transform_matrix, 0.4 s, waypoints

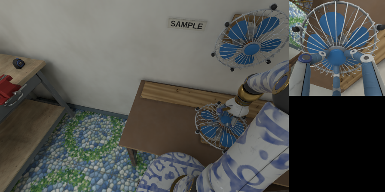R 424 -162 954, -1 -5 -100, 100 -4 -1, 45, tips 0 -30 147, 25 15 146, -28 15 146. Base. Camera 13 168 1548, 61 14 -78, 23 -97 0
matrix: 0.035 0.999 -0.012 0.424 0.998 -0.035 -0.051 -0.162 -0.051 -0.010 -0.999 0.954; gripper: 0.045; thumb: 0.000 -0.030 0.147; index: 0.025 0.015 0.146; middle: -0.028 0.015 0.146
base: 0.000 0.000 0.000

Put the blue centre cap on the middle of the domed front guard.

matrix: 0.034 0.999 -0.015 0.425 0.998 -0.035 -0.054 -0.163 -0.054 -0.013 -0.998 0.958; gripper: 0.046; thumb: 0.000 -0.032 0.147; index: 0.026 0.016 0.146; middle: -0.029 0.015 0.147
